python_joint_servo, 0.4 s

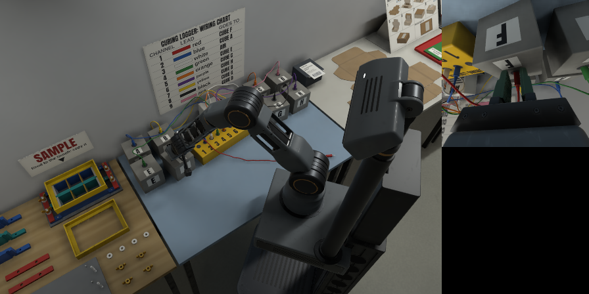R joints 1 38 105 -59 21 89, 586 -64 123, 40 -31 -86, 60 80 -2, 19. Torso joints 549. Base. Camera 79 667 1242, 24 -57 -78, -94 -34 -4
arm.servo_j([0.012, 0.670, 1.839, -1.032, 0.369, 1.557])
arm.gripper.move(0.019)
torso.move(0.549)
base.move(0.000, 0.000, 0.000)

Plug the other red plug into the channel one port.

arm.servo_j([0.007, 0.650, 1.850, -1.013, 0.376, 1.541])
